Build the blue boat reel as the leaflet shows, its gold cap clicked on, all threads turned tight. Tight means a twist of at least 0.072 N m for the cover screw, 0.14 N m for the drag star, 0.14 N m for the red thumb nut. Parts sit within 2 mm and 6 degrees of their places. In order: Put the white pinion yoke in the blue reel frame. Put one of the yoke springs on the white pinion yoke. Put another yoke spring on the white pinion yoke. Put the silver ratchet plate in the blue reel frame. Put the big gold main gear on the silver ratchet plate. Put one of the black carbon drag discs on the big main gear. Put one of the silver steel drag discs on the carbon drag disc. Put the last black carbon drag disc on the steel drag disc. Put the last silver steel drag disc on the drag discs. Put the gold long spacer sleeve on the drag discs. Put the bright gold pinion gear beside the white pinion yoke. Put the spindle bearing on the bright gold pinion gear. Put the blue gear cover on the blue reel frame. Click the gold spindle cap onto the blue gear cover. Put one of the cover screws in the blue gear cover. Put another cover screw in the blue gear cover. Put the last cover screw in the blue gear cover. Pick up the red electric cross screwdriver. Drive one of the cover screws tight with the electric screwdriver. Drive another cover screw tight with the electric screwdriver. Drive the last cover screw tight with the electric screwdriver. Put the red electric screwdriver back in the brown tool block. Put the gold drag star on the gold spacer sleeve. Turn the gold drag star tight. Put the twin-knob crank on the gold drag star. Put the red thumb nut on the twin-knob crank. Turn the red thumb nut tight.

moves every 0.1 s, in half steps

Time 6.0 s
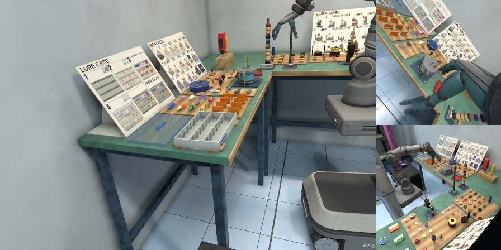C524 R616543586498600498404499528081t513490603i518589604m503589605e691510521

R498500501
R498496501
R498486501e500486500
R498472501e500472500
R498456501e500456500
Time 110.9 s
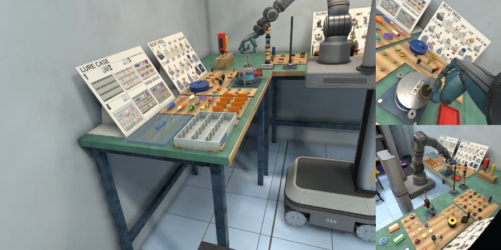C524 R573562601490597479411500545012t514522591i514555593m505538552e668476590

R500504500
hold
R499504503
R499504503e501504509
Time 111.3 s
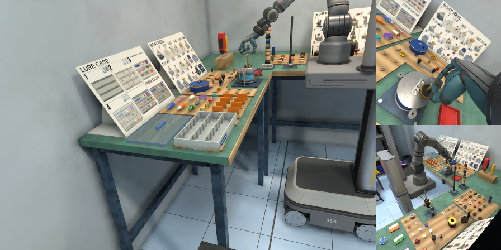C524 R573563601490597479411500545012t514522591i514555593m505538552e668476591

R499504503e501504509
R501498502e501500497
Re498498494
hold
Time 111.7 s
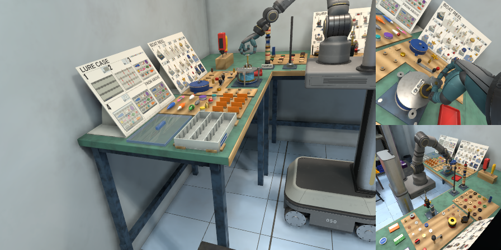C524 R573563601490597479411500545012t514522591i514555593m505538552e669476591

hold
hold
R498500501
hold
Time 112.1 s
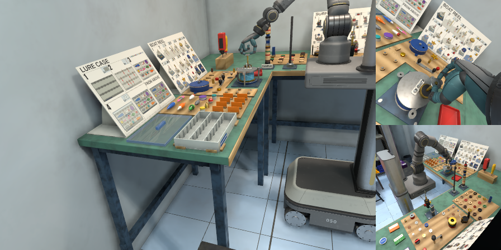C524 R573563601490597479411500545012t514522591i514555593m505538552e668476591

hold
R498502501
Re503504508
R500504500
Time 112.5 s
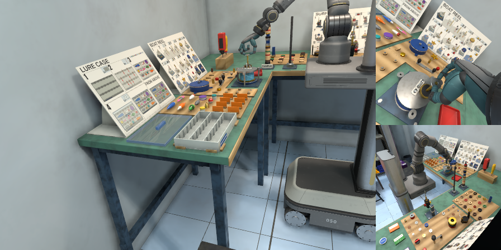C524 R573563601490597479411500545012t514522591i514555593m505538552e668476591

R500504500498500501500
hold
hold
hold
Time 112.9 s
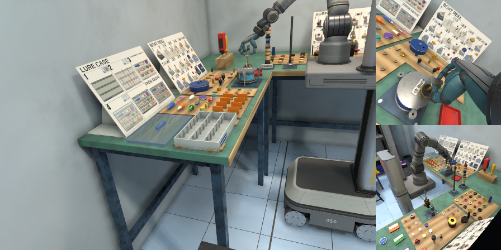C524 R573563601489597479411500545012t514522591i514555593m505538552e668477592

R499514503e492502506
R499530503e479502505
R498546501e466500499
R498554501e454498490
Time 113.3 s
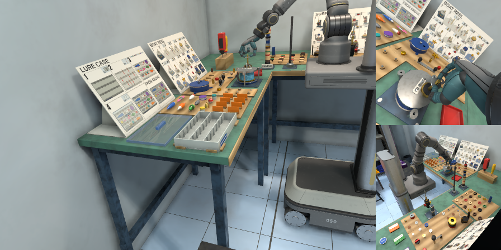C524 R573567601489597479411500545012t514522591i514555593m505538552e666477593

R498552501e452498482
R498546501t499503499i501495498
R499530503t500501499i500498499
Rt500499500i500501500
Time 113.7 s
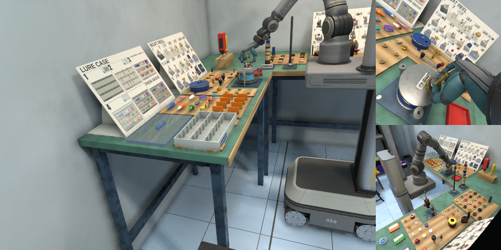C524 R573575601489597479410500545012t513522591i514555593m505538552e659477591

Ri500502500
Rt500498500i500503500
Rt500495500i499506500m500499502
Rt500494500i499506499m500499506
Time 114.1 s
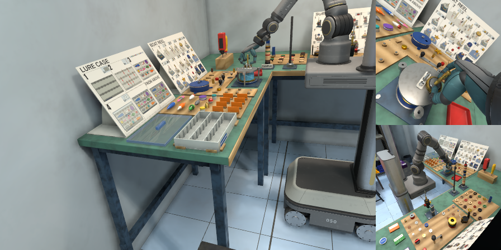C524 R573575602489597479411500545015t513520591i514558593m505538552e658477590

Rt500496500m500499507
Rm500499506
Rm500500505
hold
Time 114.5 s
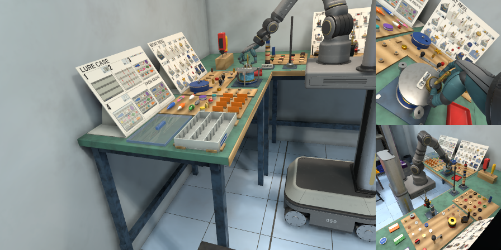C524 R573575602489597479411500545021t513516591i514562592m505536560e658477590

hold
R498470501m500500501
R495440503500498500500t500498500i500503500
R479410522500486500500t499495500i499505500
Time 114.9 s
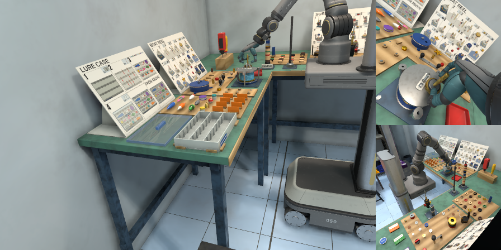C524 R573572601489597479410500545021t513516591i513563592m505537562e661477591

R458406545501470502500e571572633
R441450569501458502500t500497500
R434510581499452503500
R442558571500456500500
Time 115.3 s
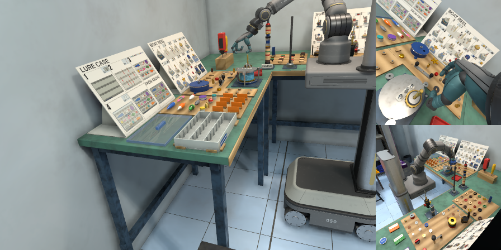C524 R565562609493597478404499528028t513511591i513567592m505536562e668490613

R454576553500464500500
R464576536500470500500e471636578
R470570528500472500500e484678576
R473562521500476500500e492732566
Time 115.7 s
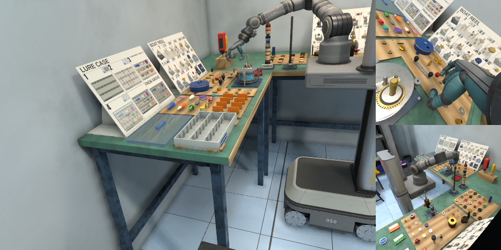C524 R558574616498597476400500508028t513511591i513567592m505536562e664512627

R480550521
R490534517
R496518512
hold
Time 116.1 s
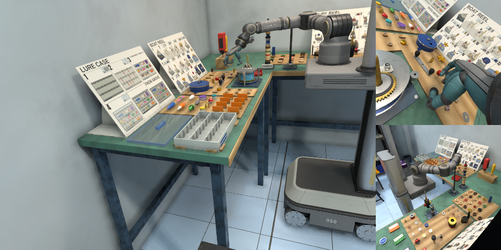C524 R556580618499597476400500502028t513511591i513567592m505536562e663535632

hold
hold
R499468498e498526501
R500434500e500516500
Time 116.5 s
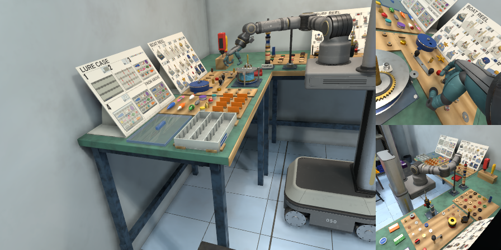C524 R556578618499597476400499502028t513511591i513567592m505536562e663536632

R501394502e494494499
R502370503
R501354502
R498350501
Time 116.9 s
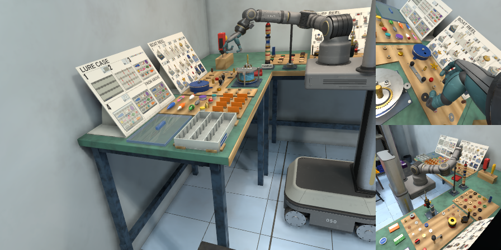C524 R556559619499597477400499502028t513511591i513567592m505536562e662533632

R497364499
R499388498
R500426500
hold
